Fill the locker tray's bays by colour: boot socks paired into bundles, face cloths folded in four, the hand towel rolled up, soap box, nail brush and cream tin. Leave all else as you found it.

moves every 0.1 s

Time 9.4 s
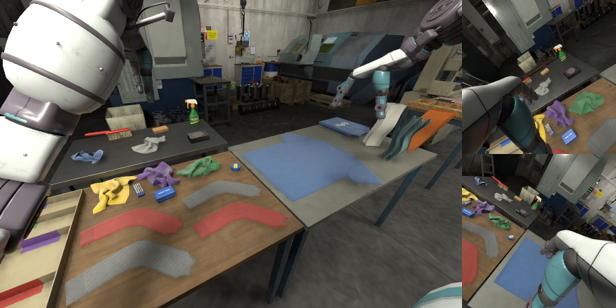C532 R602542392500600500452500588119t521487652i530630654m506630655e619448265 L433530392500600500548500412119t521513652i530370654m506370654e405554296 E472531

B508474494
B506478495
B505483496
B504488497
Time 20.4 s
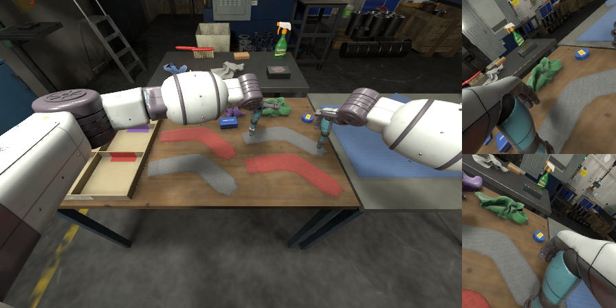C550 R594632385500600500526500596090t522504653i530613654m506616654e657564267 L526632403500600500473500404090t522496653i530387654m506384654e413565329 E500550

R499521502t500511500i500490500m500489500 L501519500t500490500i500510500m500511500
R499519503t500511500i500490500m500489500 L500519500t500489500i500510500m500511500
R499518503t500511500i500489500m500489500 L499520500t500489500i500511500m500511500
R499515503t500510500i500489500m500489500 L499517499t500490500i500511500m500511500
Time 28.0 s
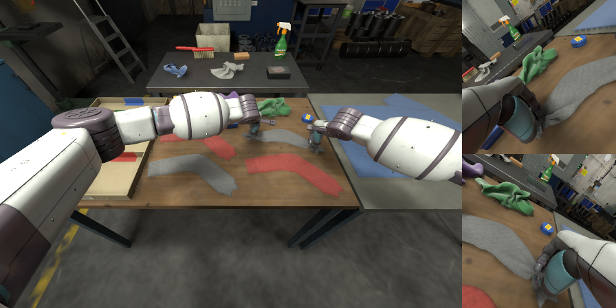C550 R594648387500600500527500596000t522553649i530571652m506573652e654571269 L526648403501600500473500404001t523449650i530429652m506425652e416574327 E500550

Rt500495502i500501501m500501501 Lt499502501i500500501m500500501
Rt500494503i500502502 Lt499504502i500499501m500499501
Rt500494503i500503502 L499505500t499505502i500498501
R500505500m500501501 Li500499501
Rt500496501 Lt500504501m500500501
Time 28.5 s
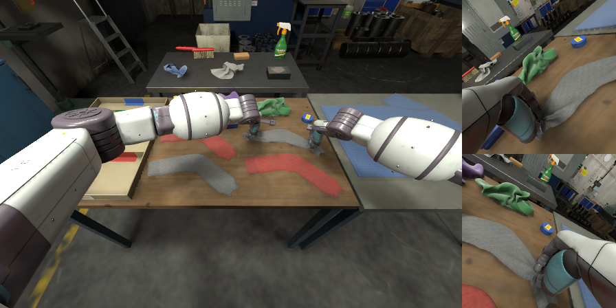C550 R594648387500600500526499596003t522549651i530572653m506574653e654571269 L526648403501600500473501404005t522452651i530429653m506425653e416575327 E500550

Rt500499500i500500501m500499500 L500505500t500499500i500501500m500501500
R501505500t501504499i500497500m500497500 Lt501493498i500505499m500503500
Rt501510497i500494498m500495499 Lt502485494i500510496m500506498
Rt502519493i500488496m500493498 Lt502481492i500513495m500507497
R500504499t502519492i499488495m500493497 Lt502481492m500506498
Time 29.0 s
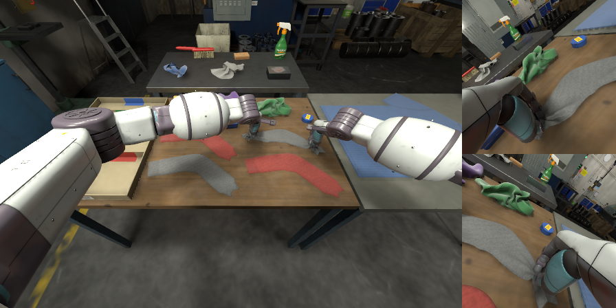C550 R594648387500600500527499596000t522555649i530568652m506569653e654571269 L526648403501600500473500404000t523450650i530431653m506429652e416575327 E500550

Ri499489496
R500504500m501495498 Li499513495
Ri500489496 L500504500t502480492m500505498
Rt503514494m501494498 Li499514495
hold
R500505500t502515494 L500505500
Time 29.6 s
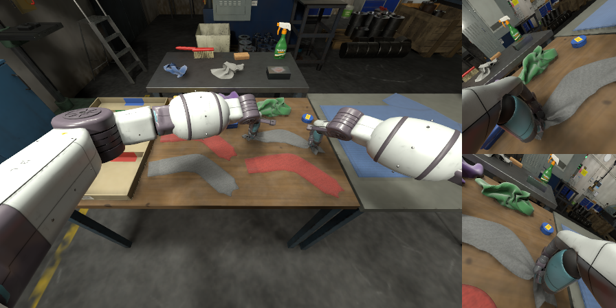C550 R594648387500600500527499596000t522557649i530566652m506568653e654571269 L526648403501600500473500404000t523450651i530431653m506431652e415574327 E500550

Ri499489496 Lt502479492
Lm500504499
Rt503516493i500488495m500493497 Li499515494
hold
Lt502479491i499516494
Lm501504498
R500504500 L500504500
R500502500 L500502500t501478491i498516494
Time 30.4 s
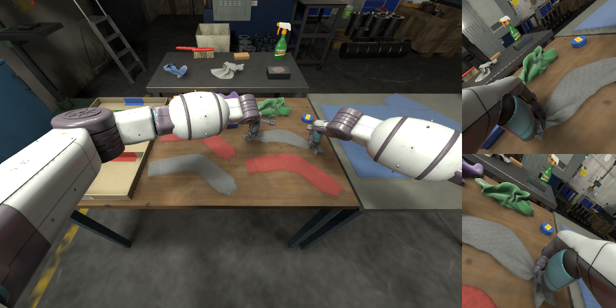C550 R594648387500600500527499596000t522557649i531566652m506567653e654571269 L526647403501600500473500404000t523450651i531431654m506434652e415574327 E500550

R501498500 L500498500m500503499
R501491500 L500492500
R501485501 L499487500i499517493m500503499
R501482500 L499483499t502478491m500503499
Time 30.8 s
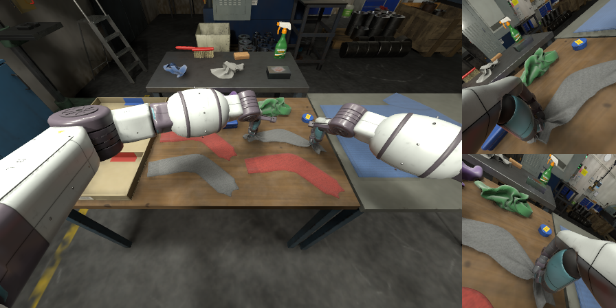C550 R594644387500600500527500596000t522557649i531566652m506567653e654570268 L526644403501600500473500404000t522449651i529431654m506435651e415573327 E500550

R501482499 L499483498t503478491
R500481498 L499481499e497488503
R499479497 L498479499t503478491i500518493e496487503
R493475495 L493474498t503478491e491485501
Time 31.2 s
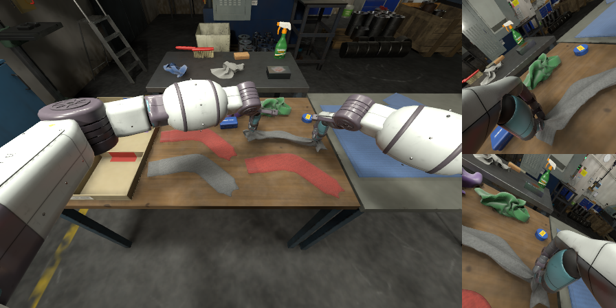C550 R594635386500600500527500596000t522557649i531566652m506567653e656567267 L525636402500600500473500404000t521448651i530430654m506437651e413569327 E500550

R486470493 L487471494m500501500e485485499
R478469491 L480469492m500502500e478484496
R474474490 L475474490t504479491i499519492e473486494
R471479490 L471479490e470488492
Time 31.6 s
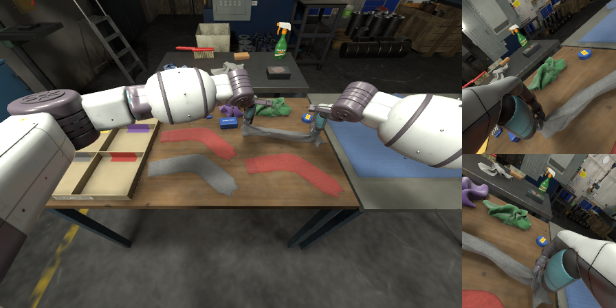C550 R585624382500600501527499596000t522557649i531566652m506567653e656565269 L517624399501600501473501404000t519446651i530431654m506437652e405563326 E500550

R471486489 L469486489e470491490
R470493489 L470493489e471495488
R470497489 L472497489e474497488
R469502488 L472502488e474499487
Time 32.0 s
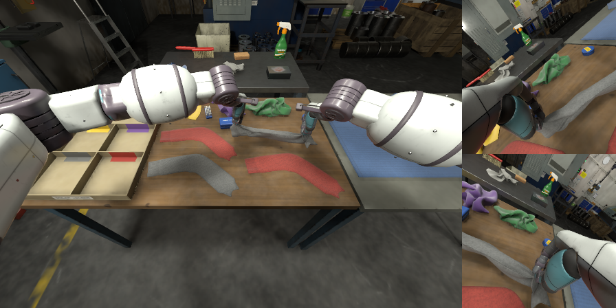C550 R573621377500600500527500596000t522557649i531566652m506567653e653566273 L505621394500600500473500404000t518445650i530432654m506437652e393560322 E500550

R469502488 L469502488i499518493e472499485
R467502487 L467501487e470498482
R466501486 L465501486t506480492e469498481
R464500485499500500500e485507518 L465500485m501503498e469497480
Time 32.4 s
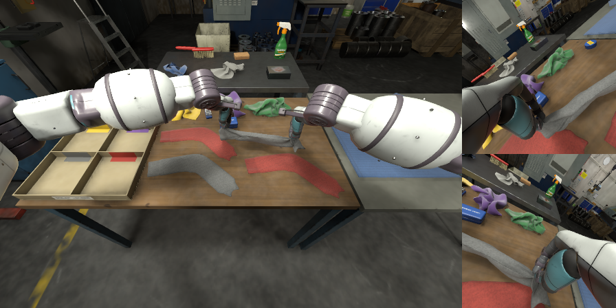C550 R559621372500600500527500596000t522557649i531566652m506567653e649569279 L491621389500600500473501404000t518445651i530433654m506437652e381560315 E500550

R463500485e483508520 L464501485t506479491i499518492e469497478
R462498486e481507521 L463499487e469495477
R461500486e479510522 L461500487e469495475
R460501485e477511523 L459500487m500504499e469495473
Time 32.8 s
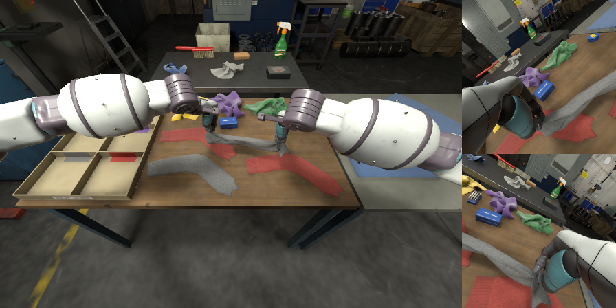C550 R544621366500600500527500596000t522557649i531566652m506567653e641573287 L476621383500600500473500404000t518445651i529432655m507437652e368558305 E500550

R458501484e474512524 L458499487e468494471
R456502484e471513525 L454500486e467493467
R454501484e467514526 L451500485e467493464
R453500484500501500500e464513527 L449500484499501500500e467491461
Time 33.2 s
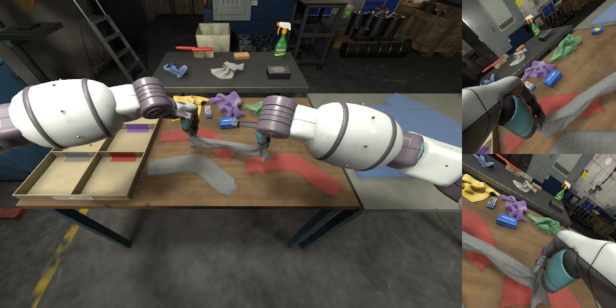C550 R526621360500600500527500596000t522557649i531566652m506567653e630578297 L457621378500600500473500404000t518445651i529432654m506437652e354556292 E500550

R451501483e461513528 L448501483e468491459
R449501482e456514528 L449499482e470491458
R446501482e452514527 L450499482e472490457
R444502481e448514526 L448500482
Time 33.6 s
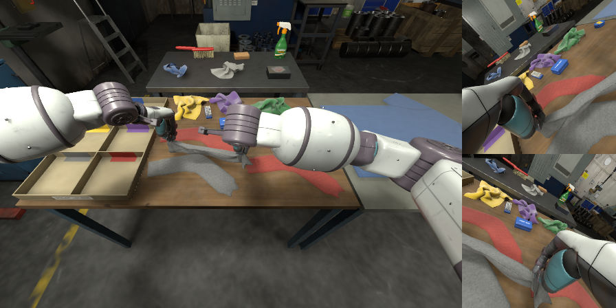C550 R505622353500600500528500596000t522557649i531566652m506567653e613583308 L437621370500600500472500404000t518445651i529433654m506437652e342552275 E500550

R446502481499500500500e448511524 L447501484
R456501483e458500522 L456501485
R468499488e471490519 L469500488
R484498495e485489512 L485500494
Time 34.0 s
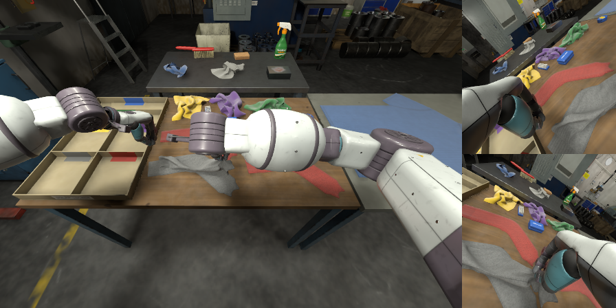C550 R489622347500600499528501596000t522557649i531566652m506567653e597584317 L421621365501600500472500404000t519444650i529437653m506436652e334548259 E500550

R503500501e502501499 L503500501
R509501503 L509500503500500500500
hold
hold
